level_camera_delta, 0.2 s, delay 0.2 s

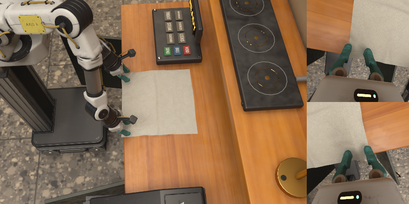R -107 1084 434, 42 91 2, 5 0 -100, 30. L -117 1084 671, 42 91 2, 5 0 -100, 30. Camera 2013, 0 89 45, 100 0 0

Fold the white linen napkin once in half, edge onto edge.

R501505499 L500506500
